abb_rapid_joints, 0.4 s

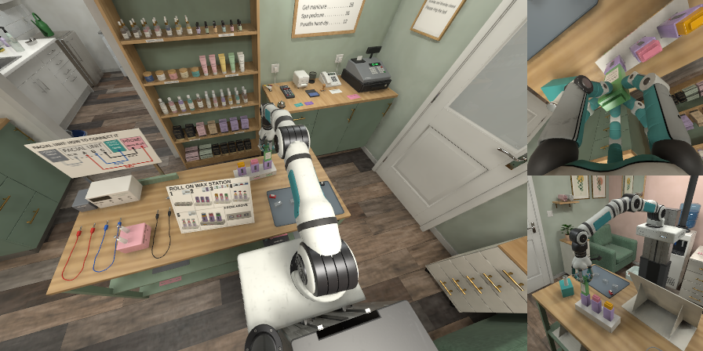R joints 4 69 45 0 68 -8, 782 -52 240, -3 0 -100, 100 6 -3, 22, tips 0 -20 145, 27 -9 147, 11 15 146, -11 16 145, -28 -9 148. Torso joints 925. Base. Head -14 53. Camera 17 168 1003, 58 -15 -80, -25 -97 0
MoveAbsJ [4.1,69.0,44.9,-0.3,67.7,-7.7], vmax, fine, tool0;
g_MoveTo 22.4;
Set_thumb [0.0,-19.9,145.4];
Set_index [27.5,-8.6,147.4];
Set_middle [10.7,15.2,145.9];
Set_ring [-11.0,15.6,145.1];
Set_little [-28.5,-8.6,148.1];
Set_torso [924.9];
Set_base [0.0,0.0,0.0];
Set_head [-14.3,52.7];

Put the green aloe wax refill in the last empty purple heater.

MoveAbsJ [4.1,70.0,44.3,-0.3,67.3,-7.7], vmax, fine, tool0;
g_MoveTo 7.6;
Set_thumb [0.0,-13.1,141.8];
Set_index [4.5,-2.6,135.4];
Set_middle [7.7,3.2,139.9];
Set_ring [-10.0,8.6,142.1];
Set_little [-3.4,-2.6,136.1];
Set_base [-0.2,0.2,0.0];
